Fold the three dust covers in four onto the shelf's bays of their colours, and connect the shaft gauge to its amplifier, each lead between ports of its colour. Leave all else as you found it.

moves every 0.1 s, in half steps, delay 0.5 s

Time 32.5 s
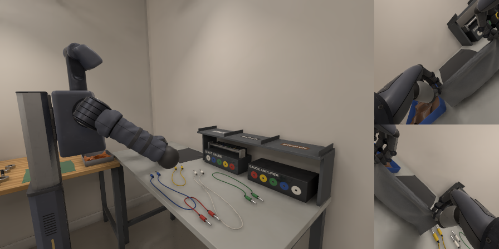C509 R458585516538588528559454566000t515542622i520555625m504554624r488550622l472552609e478566425 L427586558538588528420546461000t517457622i522443625m504444625r488450622l472448609e317548573

R481522485e493508495 L480520483
R480524486e495508497 L478522485
R480522486 L480522483
R480520486 L480520483e495502497
R480518483 L480516483
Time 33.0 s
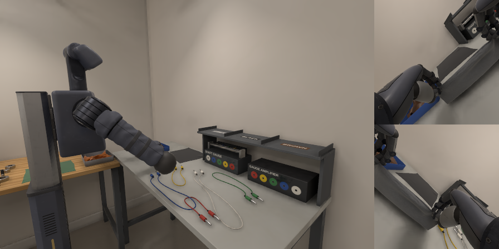C509 R453592512538588528559453566000t515542622i520555625m504554624r488550622l472552609e475571422 L421592553538588528420546461000t517457622i522443625m504444625r488450622l472448609e314549571

R480518483 L480514486
R480516483 L480514486
R480516483 L480514486
R481514485 L482516486
R484514488 L484516488
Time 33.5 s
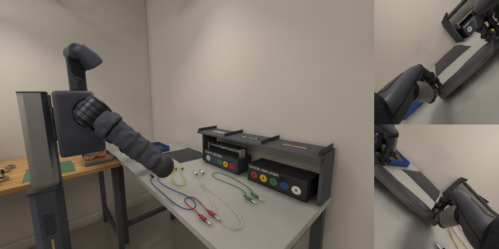C509 R447598508538588528559453566000t515542622i520555625m504554624r488550622l472552609e473574421 L416598548538588528420546461000t517457622i522443625m504444625r488450622l472448609e311550570

R485512489 L485514489
R487510488 L486512491
Re500500500 L492508494
R497502497 L497502497
hold
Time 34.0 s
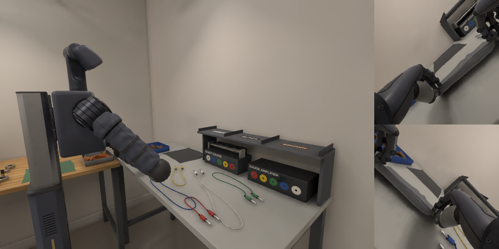C509 R442602504538588528559453566000t515542622i520555625m504554624r488550622l472552609e470577419 L410602545538588528420546461000t517457622i522443625m504444625r488450622l472448609e309550568

hold
R495502494 L493502495
R489504491 L488506492
R485506489 L485506489
R486508491 L486504491
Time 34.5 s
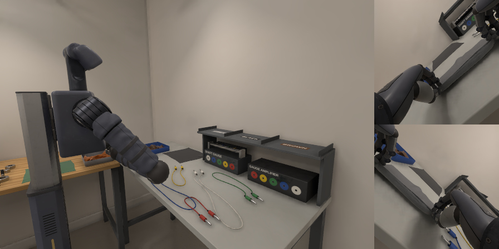C509 R440604502538588528559453566000t515542622i520555625m504554624r488550622l472552609e469578419 L408604543538588528420546461000t517457622i522443625m504444625r488450622l472448609e308551567

R492506494 L492502494
hold
hold
hold
Rt502512495i500490496m500498499r500502500l500502501 Lt500489496i499510497m501504498r500498500l500498500
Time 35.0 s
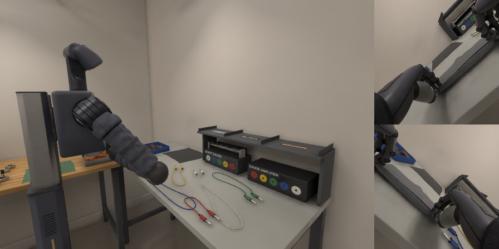C509 R437605500538588528559453566000t515542622i520555625m504554624r488550622l472552609e467579418 L406605541538588528420546461000t517457622i522443625m504444625r488450622l472448609e306551566

Rt501500500i500499499m500505501r500508500l499507501 Lt499500499i499501498m500497499r499492500l499493501
Rt500487502i500510500m500513502r500517501l500513500 Lt498514502i499491500m500489500r500484501l499487501
R500500500t499482502i500513500m500514501r500518501l501516500 Lt498518502i499488500m500487500r500488500l500487500
Rt499483502i500513501m500510501r500511499 Lt498517502i500488501r501492499l501491500
Rt500492501i500506500m500505500r500505499l501507500 Lt499508501i500495500r500494499l501492499
Lr500495500
hold
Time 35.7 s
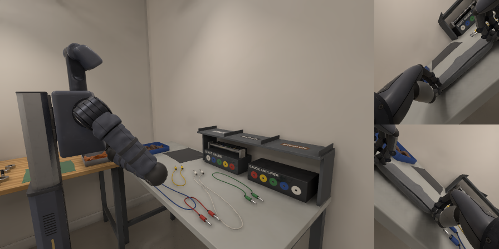C509 R437605500538588528559454566000t516542622i521556625m504556624r488555622l471556610e467579418 L405605541537588528420546461000t517458622i521443625m504442625r487445622l471443610e306551566

hold
Rt500498500
hold
hold
hold
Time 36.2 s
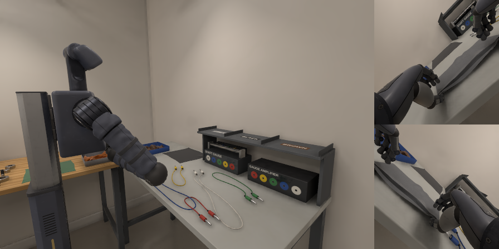C509 R437605500538588528559454566029t515525624i521569625m504570625r488570622l473571610e467579418 L405605541537588528420546461030t515476625i521431625m504431625r488430621l472428609e306551566

R493494493497500505500t500493500i500504500m500504500r500504500l500505500 L495496497498500504500t500504500i500496500m500496500r500496500l500496500
R488488487491498511500t500486500i500510500m500510500r500510500l500511500 L489492494495500507500t500510500i500490500m500490500r500490500l500490500
R491484487488498513500t500489500 L492492497495500507500
R499482490488498513500t500495500l500505499e510490502
R502486493t500501500
R501494499498500504500t500501500
Rt500501500
L499500499
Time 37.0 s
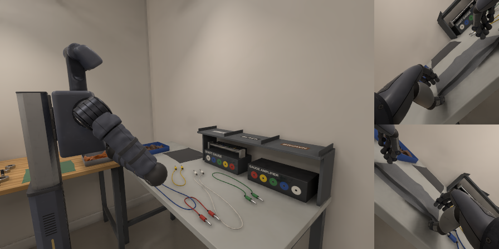C509 R435603498532592524561461569049t515514624i521578625m504578625r488578622l473581610e467579418 L404604540534590526418542460046t515484625i521423625m504422625r488422622l472419609e306549567

hold
R500490500e501490501 L500490500e501488501
R500474500e501472501 L500474500e501472501
R500458500e501460501 L500458500e501458501
R499450499e500458503 L500450500e501454501
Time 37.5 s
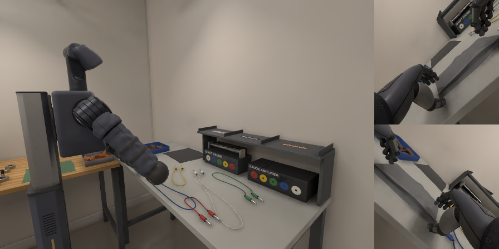C509 R435602497528594521562466570050t515514624i521579625m504579625r488580622l473582609e468578418 L403604540534591526418542460050t515486625i521421625m504421625r488420622l472418609e306549567

R499448499e500458503 L500448500e499454501
R500456500e500458500 L500454500e500456500
R501470501e499458496 L500470500e501462499
R501486499e499474496 L500486500e500480497
Le499494499
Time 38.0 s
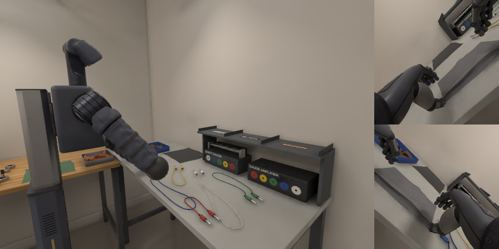C509 R435594497528594521562466570050t515514624i521579625m504579625r488580622l473582609e468571419 L403596540534591526418542460050t515486625i521421625m504421625r488420622l472418609e306541568

hold
hold
hold
R500498508497492503500t500496500i500504500m500504500r500504500l500504500 L501498507499500501500
R499498517494482502500t500495500i500505500m500505500r500505500l500503500 L502498514497500503500
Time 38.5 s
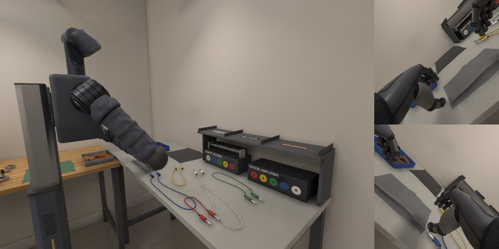C509 R435587497528594521562466570050t515514624i521579625m504579625r488580622l473582609e468563418 L403589540534591526418542460050t515486625i521421625m504421625r488420622l472418609e306533567

R503500521493478504500 L503498519497500505500
R504502523493476507500l500502500 L503498521497500505500
R503502521493476507500 L504498523496500504500
R503500521493474507500 L504498523494500505500
R501502523491472508500 L507498526495500507500
R500504527490470506500e529464506 L508496527497500505500
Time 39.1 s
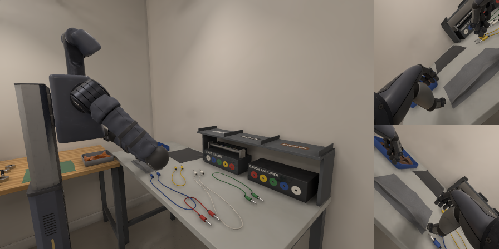C509 R435587499525595521557469576057t515511624i521583625m504583625r488584622l472585609e471561418 L404589542533591524418540460050t515486625i521421625m504421625r488420622l472418609e306531568

R498504528490470506500e529462512 L510496529497500505500
R498504528491470508500e526464511 L508496530495498507500
R499506525491470508500 L509496532495498507500
R499506523491468508500 L509492532495500507500
R497508524491468508500 L511492533495500507500
